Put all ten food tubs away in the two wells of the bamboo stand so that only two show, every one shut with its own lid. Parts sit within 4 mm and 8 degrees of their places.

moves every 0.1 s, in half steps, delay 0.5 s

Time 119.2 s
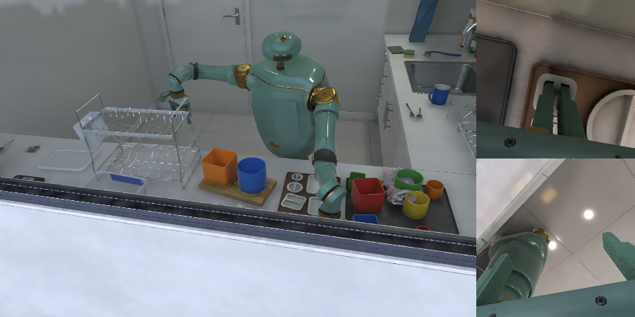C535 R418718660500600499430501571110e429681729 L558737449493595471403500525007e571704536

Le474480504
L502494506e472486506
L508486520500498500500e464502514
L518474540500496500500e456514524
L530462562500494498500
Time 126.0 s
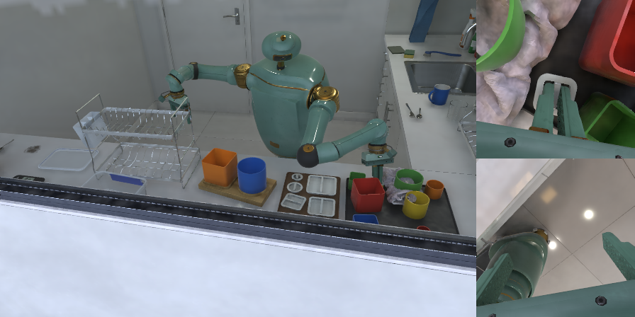C535 R418718661500600499430501571110e430681729 L628740540505595469401501488007e557700539

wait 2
L500510500
L500506500
L500498502
L500488502
L500482502
L500480502
L502484500
L502488498
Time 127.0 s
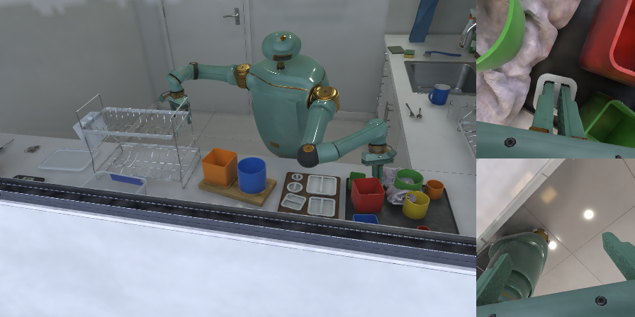C535 R418718661500600499430501571110e430681729 L628740540505595470401501488007e557700539

L500492500
L500494500
hold
hold
hold
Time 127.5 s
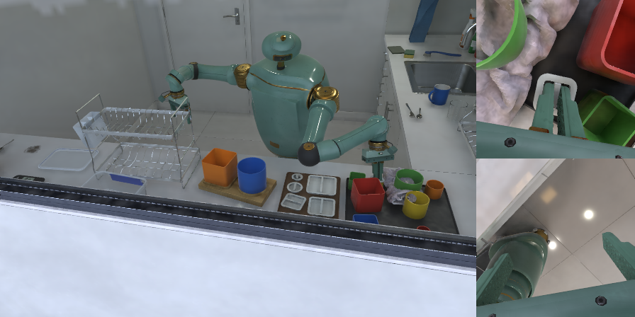C535 R418718661500600499430501571110e430681729 L628735541504595470401501488007e557697538

L500486500
L500472500
L500462502
L496458502500504500500
L478470506500514502500
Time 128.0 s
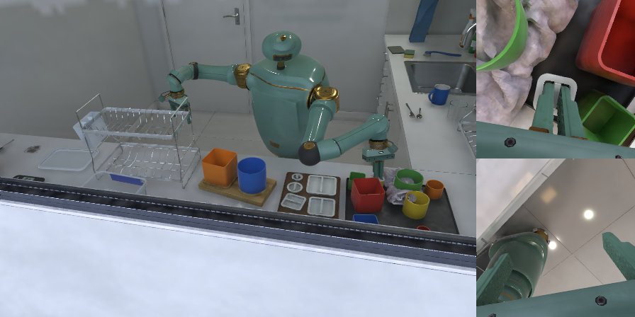C535 R418718661500600499430501571110e430681729 L628734540504595470401501488007e557696538

L462488508500524502500
L460498508502528500500
L478500504502518500500
L494500502
hold
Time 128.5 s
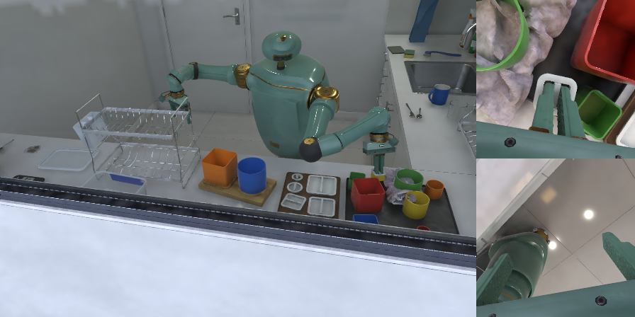C535 R418718661500600499430501571110e430681729 L627726541504595470400501490007e558691537

hold
hold
R500498500
R502492500 L502502500
R502486502e502488502 Le498496506
